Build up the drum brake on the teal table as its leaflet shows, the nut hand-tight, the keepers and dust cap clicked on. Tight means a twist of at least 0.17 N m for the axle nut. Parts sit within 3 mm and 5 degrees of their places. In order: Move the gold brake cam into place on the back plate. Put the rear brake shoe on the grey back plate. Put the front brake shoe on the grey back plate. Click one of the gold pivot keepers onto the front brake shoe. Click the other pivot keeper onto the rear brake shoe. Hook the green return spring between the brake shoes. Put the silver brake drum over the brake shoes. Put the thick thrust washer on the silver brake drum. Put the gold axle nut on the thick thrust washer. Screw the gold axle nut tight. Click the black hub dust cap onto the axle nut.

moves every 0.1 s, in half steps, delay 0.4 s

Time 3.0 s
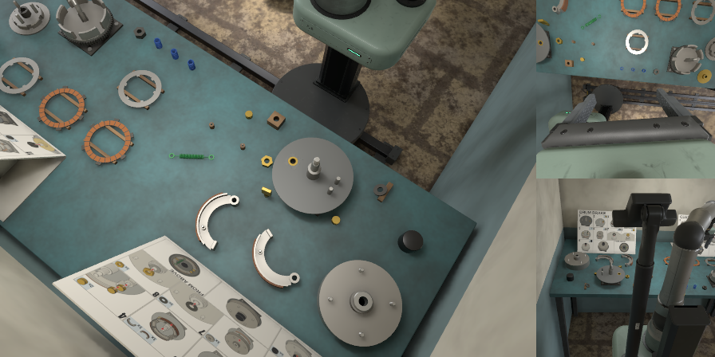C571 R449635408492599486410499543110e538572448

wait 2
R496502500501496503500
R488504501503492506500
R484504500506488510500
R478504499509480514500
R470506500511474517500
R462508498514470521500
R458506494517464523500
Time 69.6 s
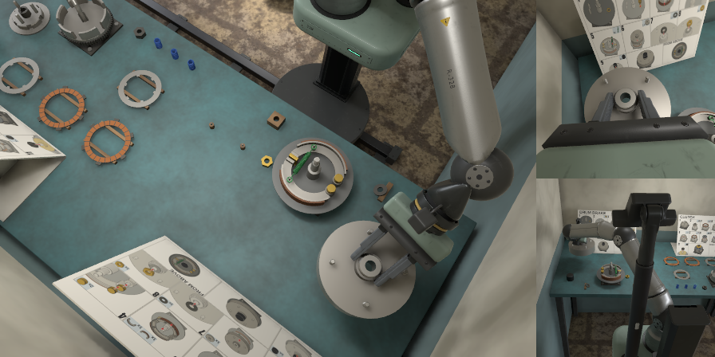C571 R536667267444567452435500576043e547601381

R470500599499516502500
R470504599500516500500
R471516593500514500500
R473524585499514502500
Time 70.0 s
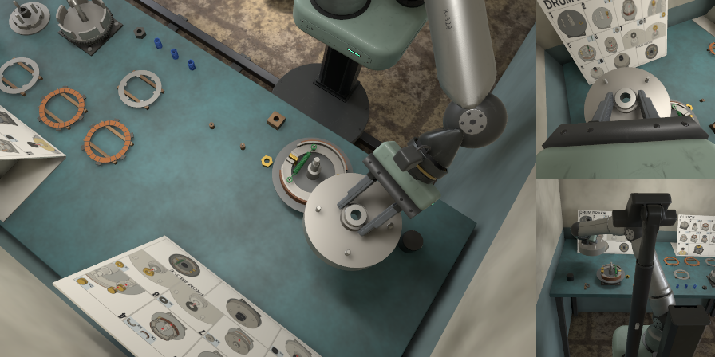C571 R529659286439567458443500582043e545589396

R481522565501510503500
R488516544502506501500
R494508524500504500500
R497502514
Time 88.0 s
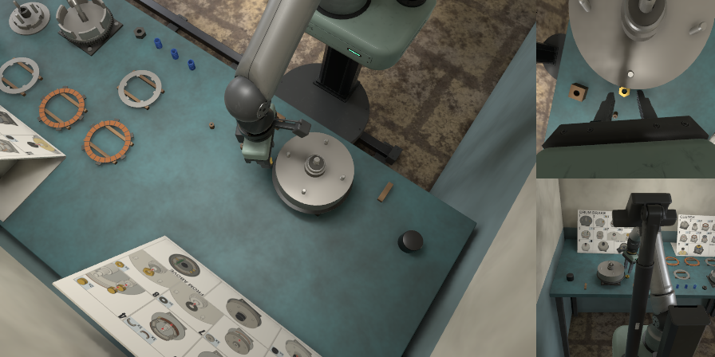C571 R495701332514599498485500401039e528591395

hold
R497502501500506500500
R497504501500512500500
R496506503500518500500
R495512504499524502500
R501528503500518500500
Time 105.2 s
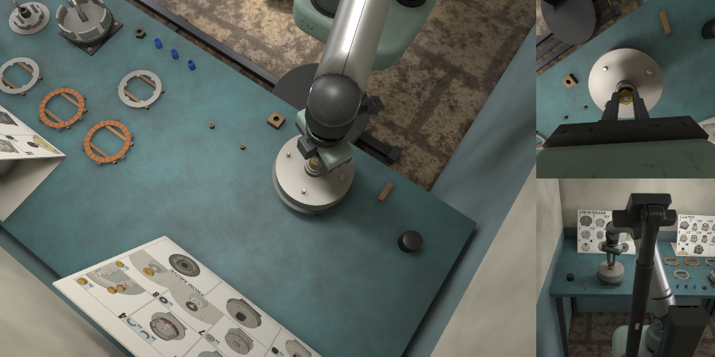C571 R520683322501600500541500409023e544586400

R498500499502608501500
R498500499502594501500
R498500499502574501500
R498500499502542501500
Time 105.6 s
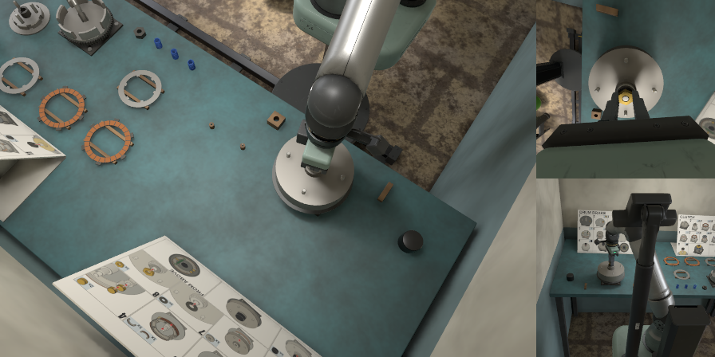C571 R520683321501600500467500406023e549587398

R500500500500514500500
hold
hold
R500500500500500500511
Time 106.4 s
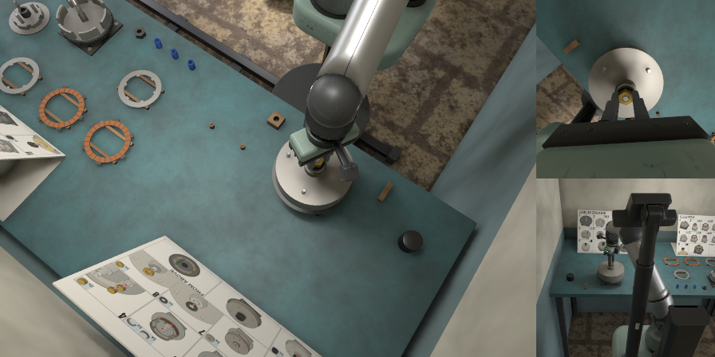C571 R520683321501600500410501456024e554589397

R500500500500460500500e497498501
R500500500500434500500
R500500500500408500500
R497500501500394500500
R500500500500390500500
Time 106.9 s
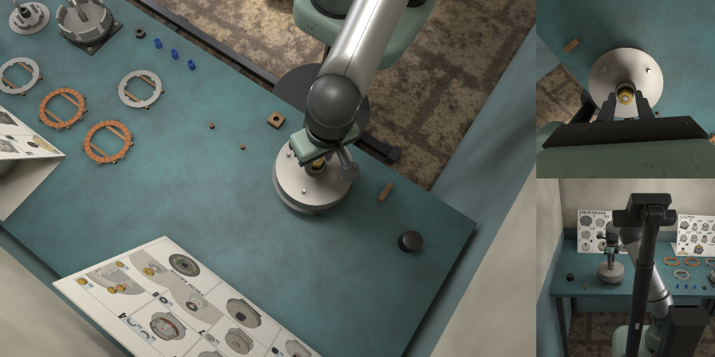C571 R519683321501600500411501454034e554589397

R500500500500388500500
R500500500498388499500
R500500500499388497500
R500498500500390500500
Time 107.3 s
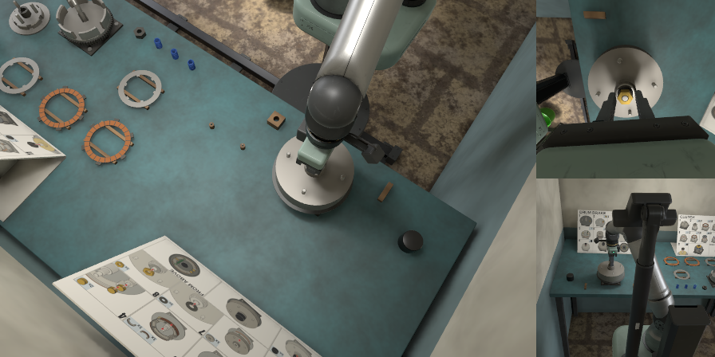C571 R519683321500600500460501408034e550588398

R500498500500390500500
R500500500500388500500
R498502499500390500500
R500500500500390500500e485500503
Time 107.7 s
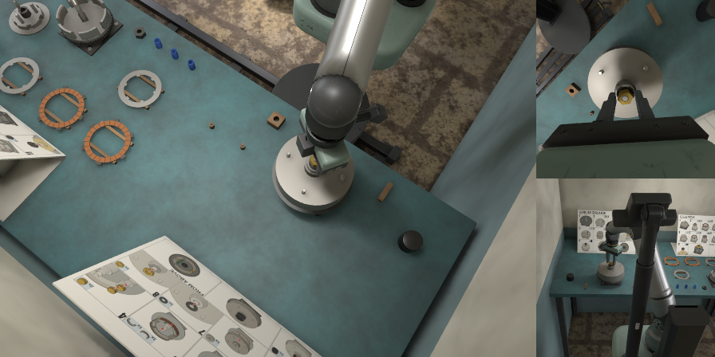C571 R519683321501600500544500410034e544586399

R500498500500388500500
R500500500500388500500
R499500502500390500500
R502500501500390500500
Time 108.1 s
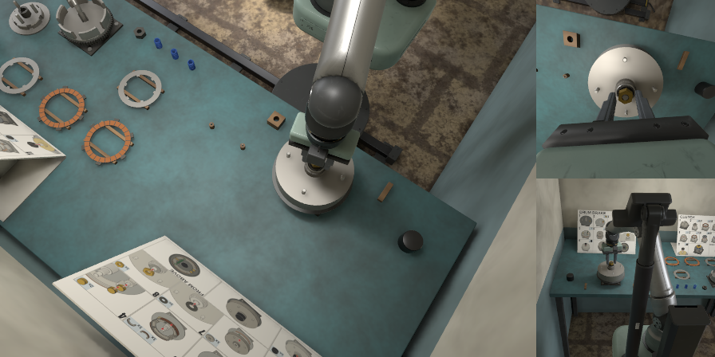C571 R519683321500600500597500474034e538586401

R500500500500390500500
R498500499501390498500
R500500500501388498500
R500500500500390500500
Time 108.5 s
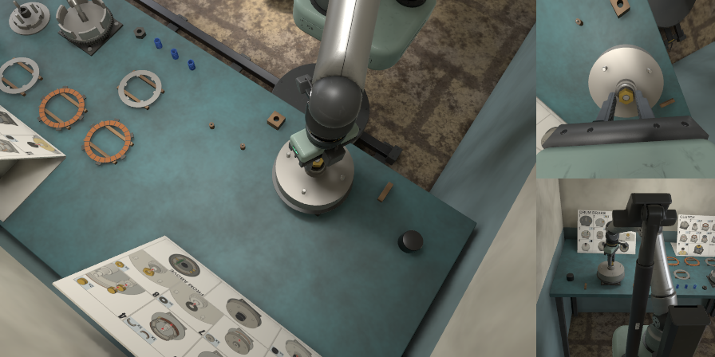C571 R519683321500600500588500547034e534586402

R500500500498390499500
R500502500498390499500
R500502500500398500500e486502501
R502500501500414500500
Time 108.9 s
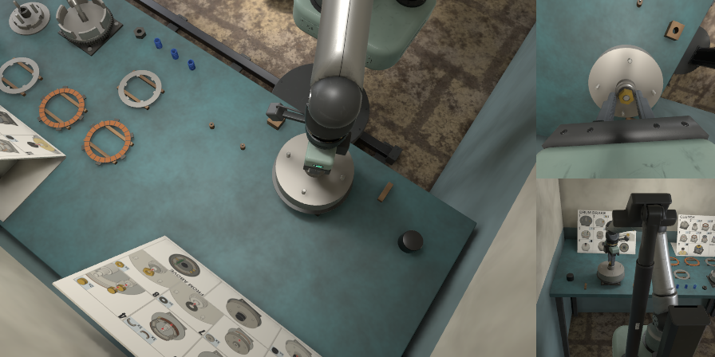C571 R519683321500600501511499599034e529586402

R502498501500440500466
R497500501500474500500
hold
R501500498500500500500
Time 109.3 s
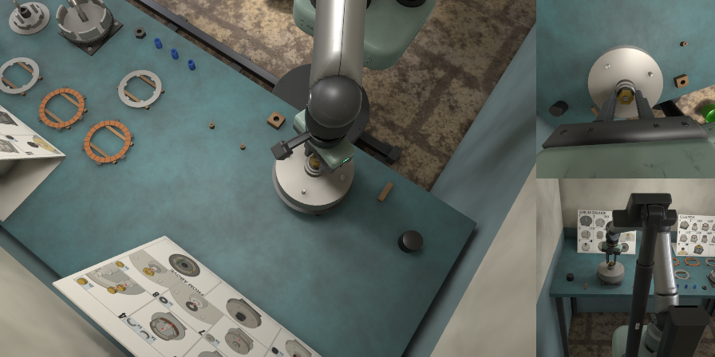C571 R519683321500600500442500581034e524586403

R501500498500514500500
R501500498500540500500
R501500498500568500500
R499500497500594500500
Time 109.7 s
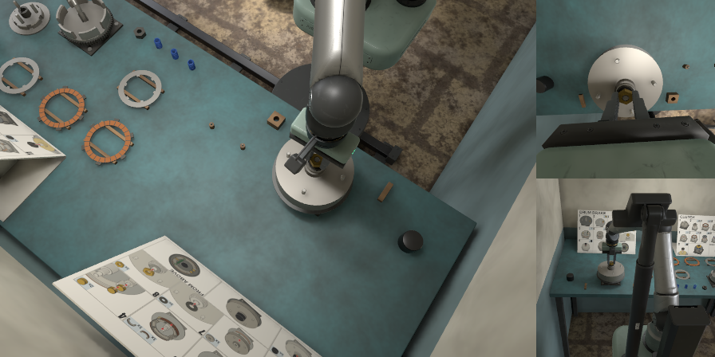C571 R519683322500600500417500555023e523587403

R501500498500608500500
R501500498500612500500
R501500498500612500500
R501500498500612500500
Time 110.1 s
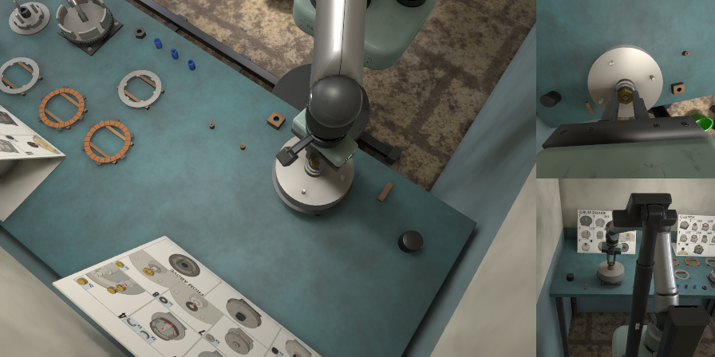C571 R519683322500600500430500571023e525586403

R501500498500614500500
R501500498502614501500
R501500498502612501500
R501500498500612500500e528502494
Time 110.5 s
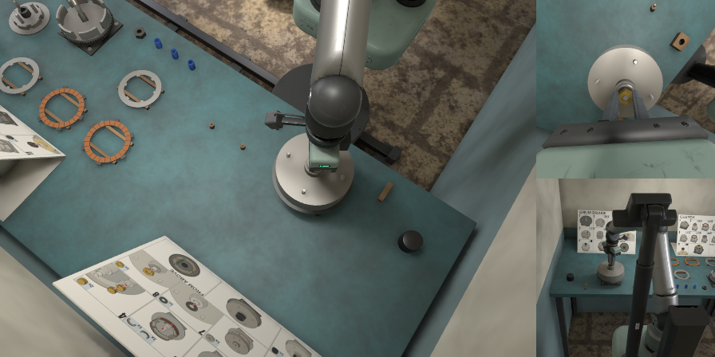C571 R519683322500600500514500599023e529586402

R501500498500612500500
R501500498500612500500
R499500497500612500500
R501500498502612501500
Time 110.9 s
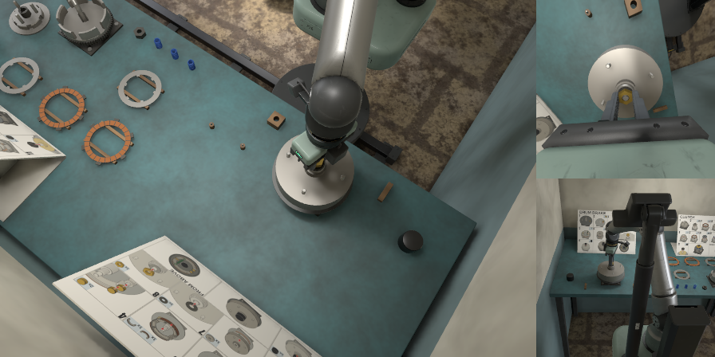C571 R519683322500600501578499562023e534586402

R501500498501612503500
R501500498501612503500
R501500498500612500500
R501500498500612500500
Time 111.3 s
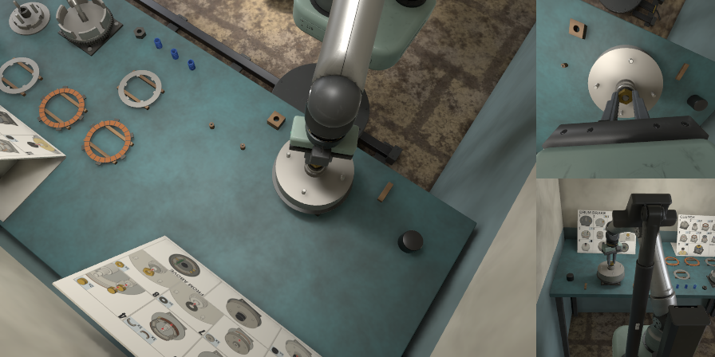C571 R519683322501600500596499472023e539586401

R501500498502612501500e532506490
R501500498500612500500
R501500498500612500500
R501500498502612501500
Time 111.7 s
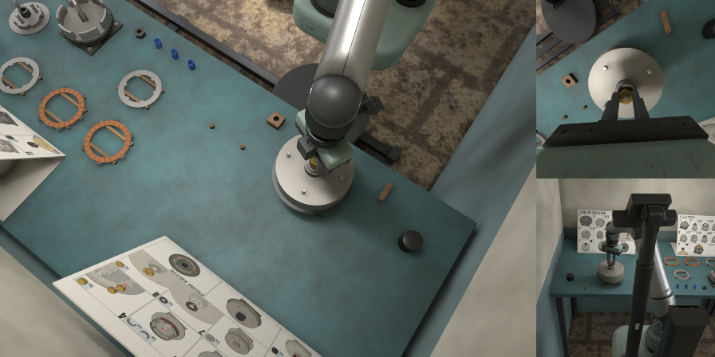C571 R519683322500600500541500409023e544587400

R501500498502602501500
R501500498500586500500
R501500498500558500500
R501500498500526500500
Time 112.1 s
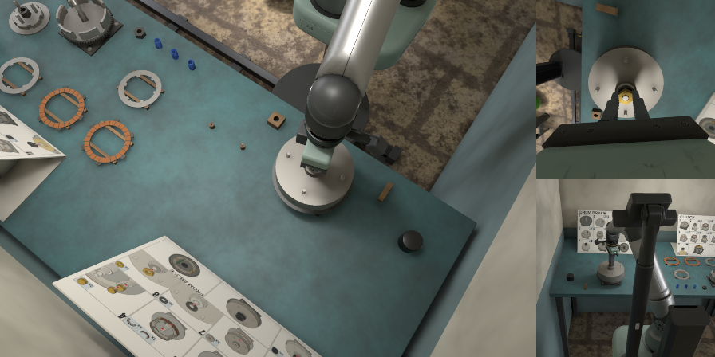C571 R519683322501600500457500410023e550588398

hold
hold
R501500498500498500511
hold
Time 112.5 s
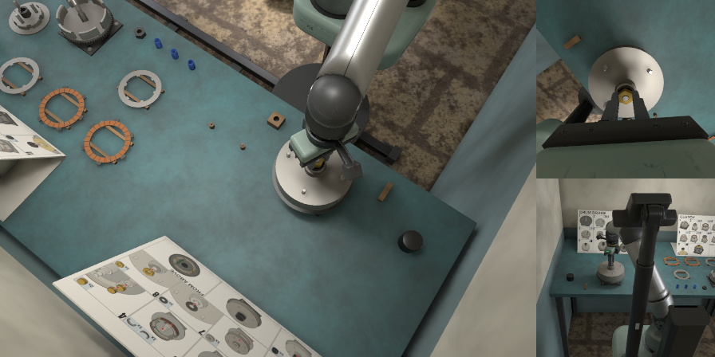C571 R519684322500600500413501450023e554589397

hold
hold
R497500501500496500500
R497500501500474500500
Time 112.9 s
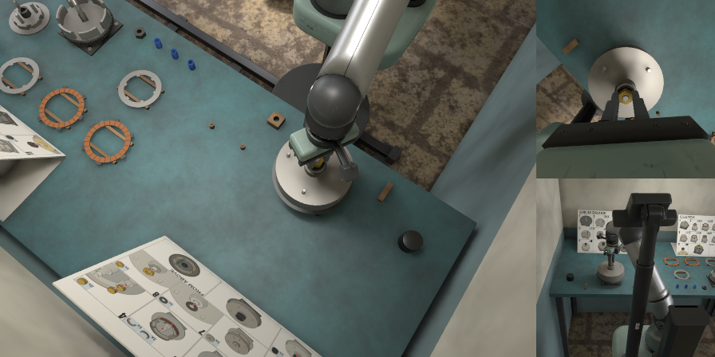C571 R519684321500600500410501456027e555589397

R500500500500448500500
R502500501500420500500
R500500500500398500500
R500500500500390500500
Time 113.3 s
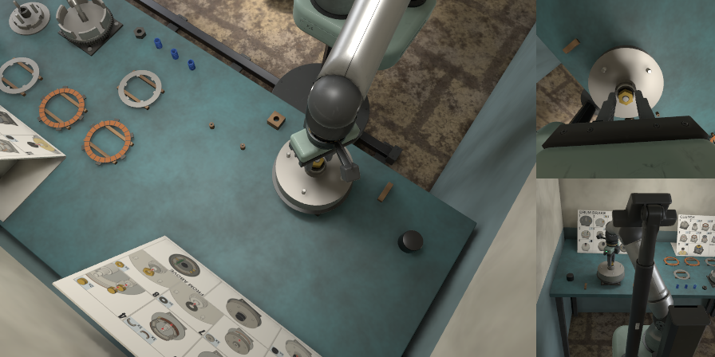C571 R520684321500600500411500455034e554589396

R500500500498388499500
R500500500501390498500
R500500500500390500500e483498502
R500500500500388500500
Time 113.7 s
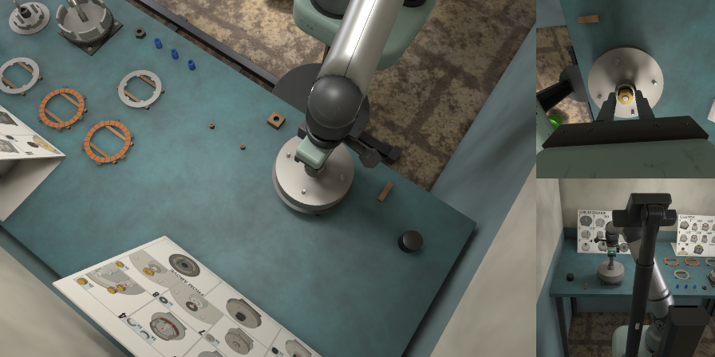C571 R519684321500600500442500419034e550588398

R499500502500388500500
R498500499501390498500
R500500500501390498500
R500500500500390500500
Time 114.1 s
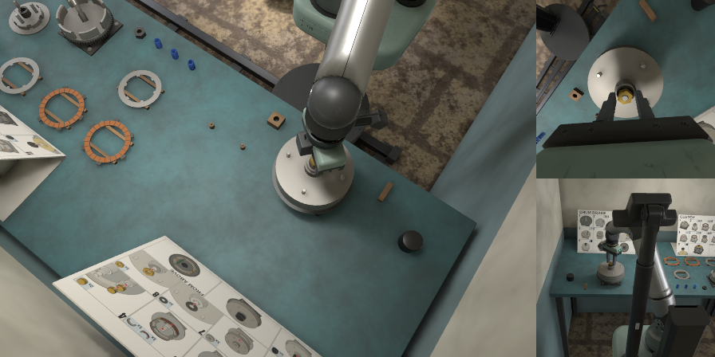C571 R519684321500600500534500406034e545587399

R500500500500388500500
R500500500500388500500
R500500500498390499500
R502500501499390497500
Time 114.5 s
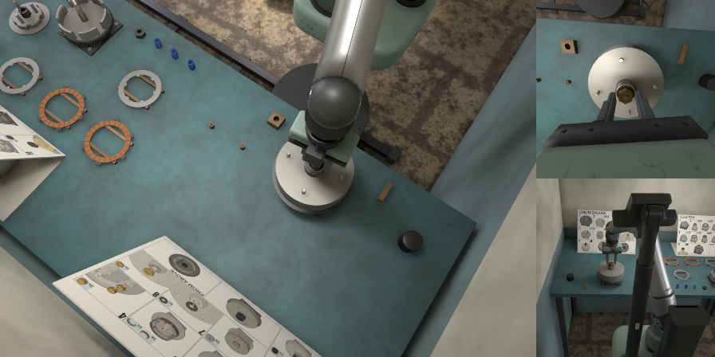C571 R519684321500600501593500464034e539586400

R500500500500388500500
R500500500500390500500
R500500500500390500500e486502501
R498500499500390500500
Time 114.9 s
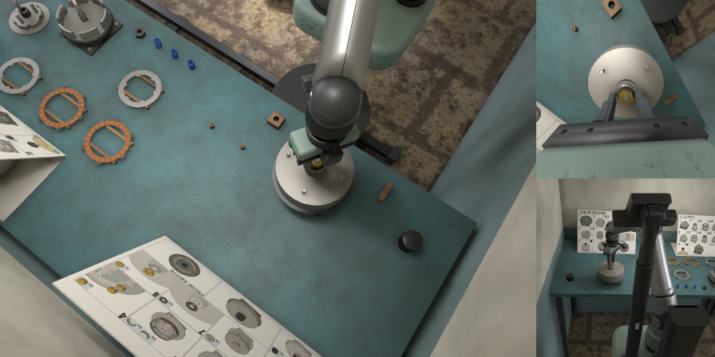C571 R519684321500600500588500547034e534586401

R501500498500390500500
R500500500498388499500
R500500500500390500500
R500500500500406500500
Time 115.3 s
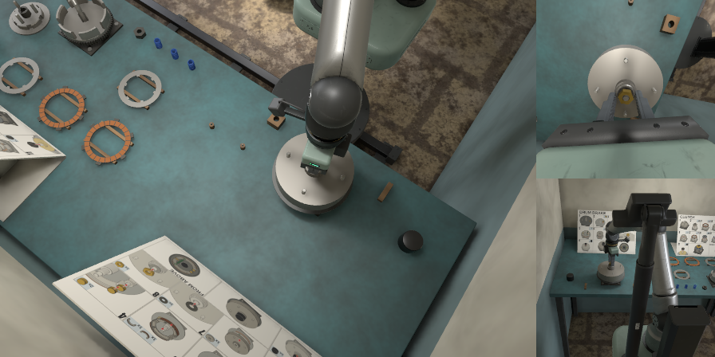C571 R519684321500600500532499595034e530586402

R500500500501426498466
R499500502500458500500
R500500500
hold
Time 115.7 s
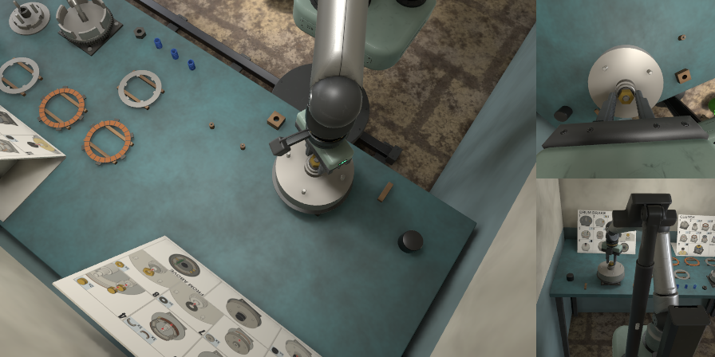C571 R519684321500600500441500581034e525586403

R500500500500506500500
R500500500500526500500
R502500501500552500500
R502500501500582500500
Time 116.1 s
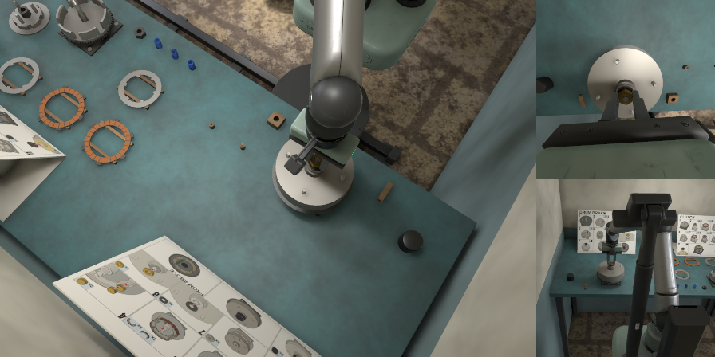C571 R519684321500600500417500555023e523587403

R502500501500602500500
R503500499500610500500
R503500499500610500500
R503500499500610500500
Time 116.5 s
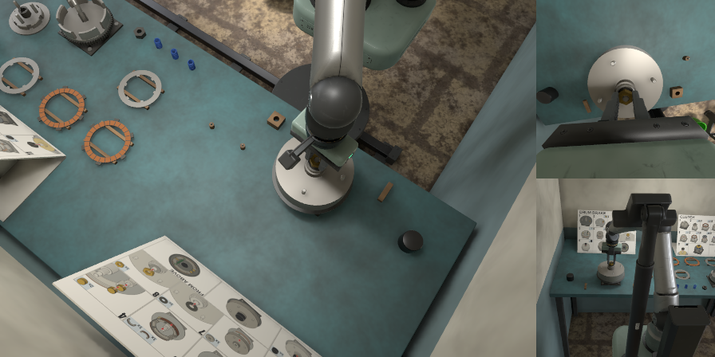C571 R519684321500600500430500571023e524587403

R501500498500610500500e528498494
R501500498500612500500
R502500496500612500500
R502500496500610500500
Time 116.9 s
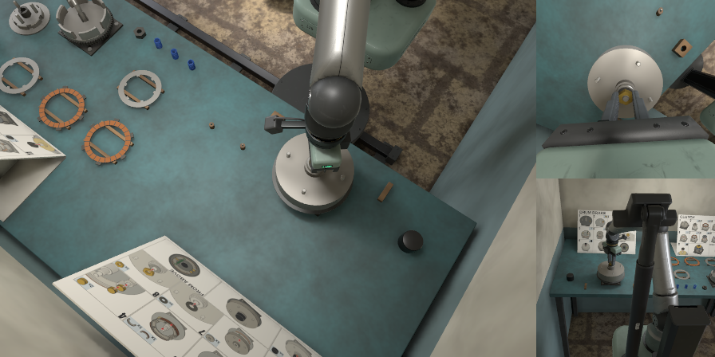C571 R519684322500600500504500600023e528586403

R502500496502610501500
R502500496502612501500
R500500496500612500500
R500500496499612502500
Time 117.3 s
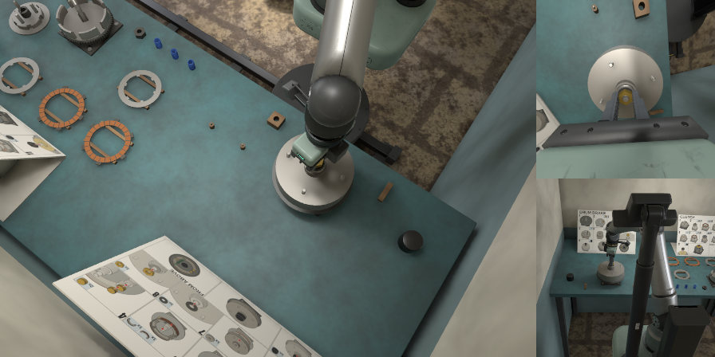C571 R519684322500600500578500562023e534586402

R500500496499612502500
R499500497499612502500
R499500497499610502500e530506491
R499500497501610503500
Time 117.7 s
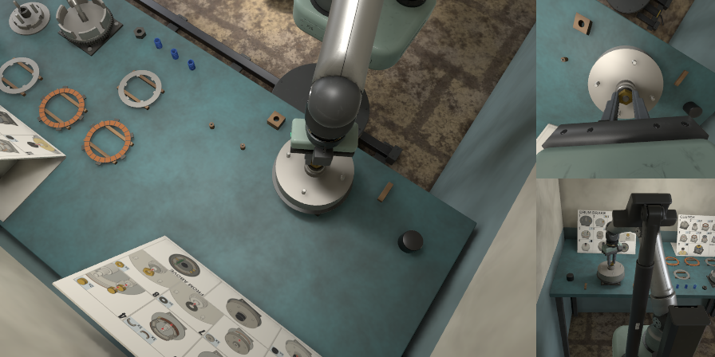C571 R519684322501600501598500482023e538586401

R499500497502612501500
R499500497502612501500
R498500499502610501500
R498500499502610501500
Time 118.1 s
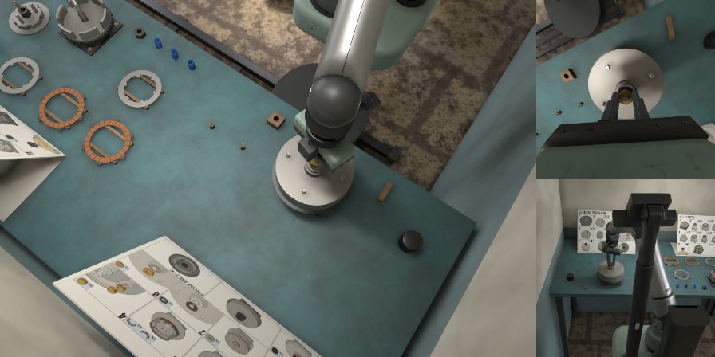C571 R520684322501600500550500414023e544586400

R498500499502610501500
R498500499502594501500
R498500499502574501500
R498500499502542501500
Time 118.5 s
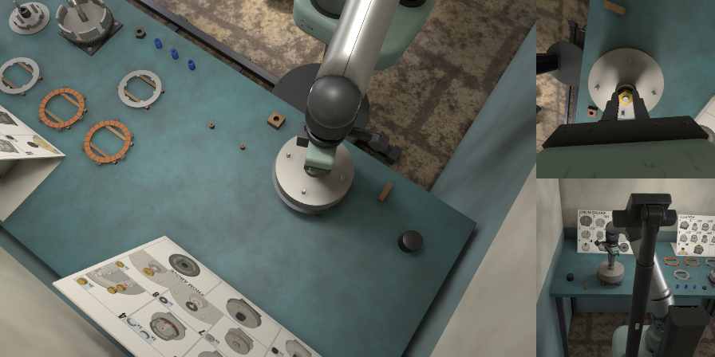C571 R520684321501600500468500405023e549588398

R500500500500514500500
hold
hold
R500500500499500502511
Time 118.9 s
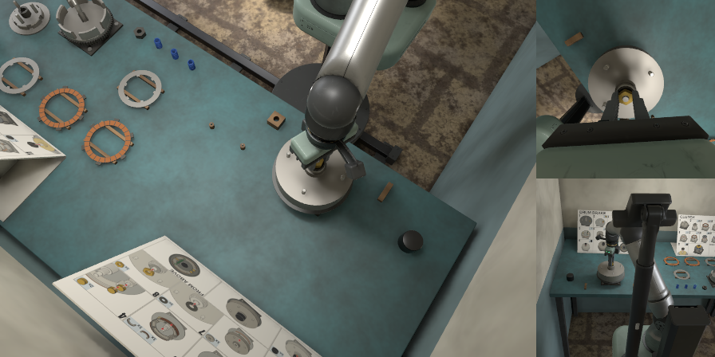C571 R520684321501600500413501450023e554589397

hold
hold
hold
R500500500500484500500
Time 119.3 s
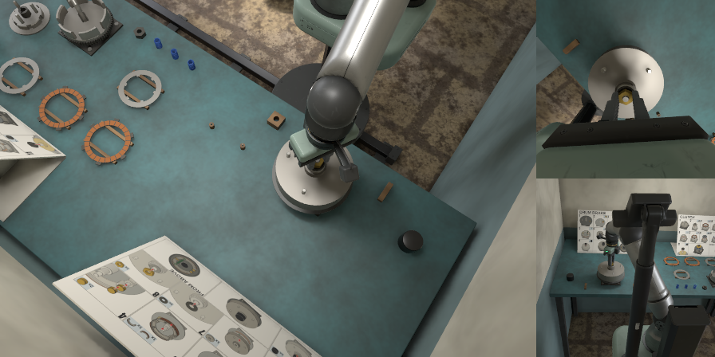C571 R520684321501600500410501456023e554589396

R500500500500460500500
R500500500500432500500
R499500502500408500500e482494504
R497500501501394498500
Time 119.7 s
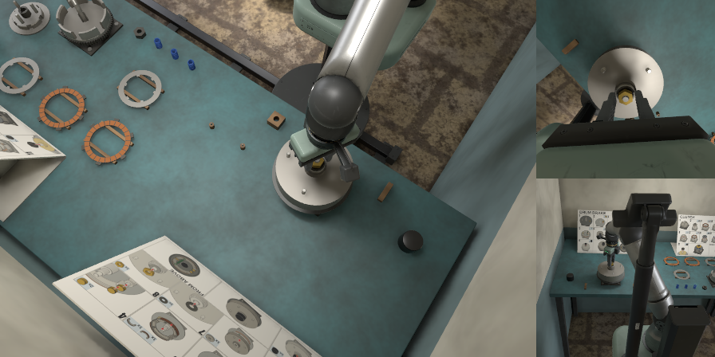C571 R520684321500600500411500454034e555589397

R500500500501390498500
R498500499500388500500
R500500500498388499500
R500500500500390500500
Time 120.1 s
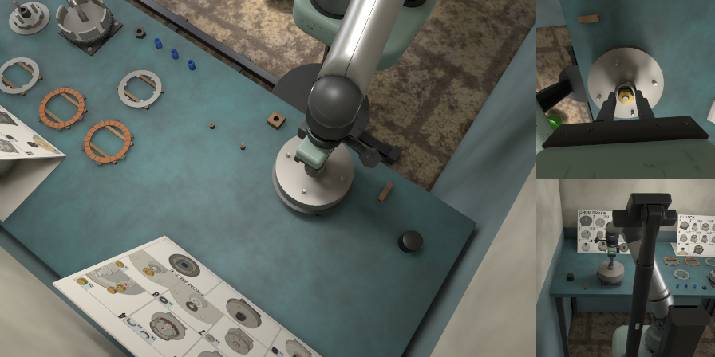C571 R520684321500600500442500419034e551588398

R500500500500390500500
R503500499500390500500
R500500500500390500500
R500500500501388498500
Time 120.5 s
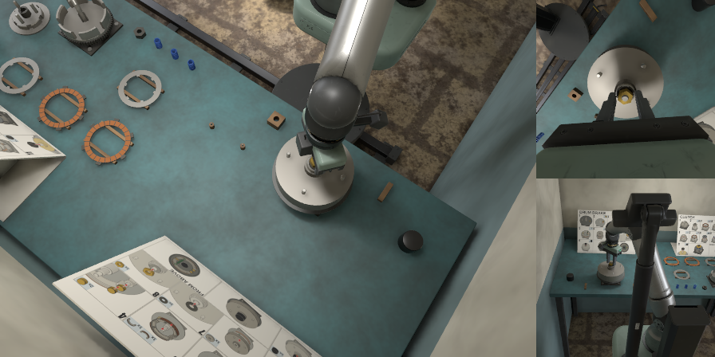C571 R519684321500600500534500406034e545587399

R500500500501388498500
R500500500500390500500
R500500500498390499500e486498504
R500500500498390499500
